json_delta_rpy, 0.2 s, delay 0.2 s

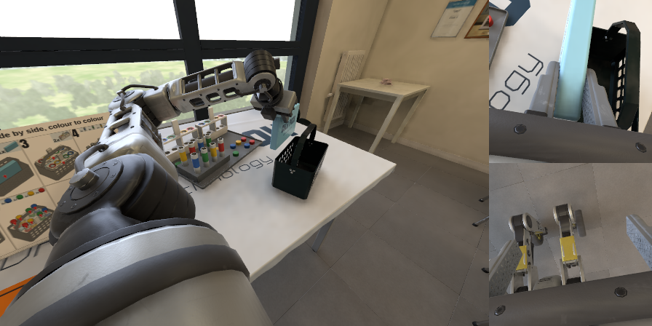R 351 -198 1047, 0 0 -100, 0 -100 0, 110. L 454 442 998, 67 30 -68, 41 -91 0, 24. Base. Head 58 36. Camera 87 74 1186, 43 69 -59, 85 -53 0

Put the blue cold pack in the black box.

{"left": {"position": {"x": 3.3, "y": -11.7, "z": -0.3}, "grip": 0.00}}
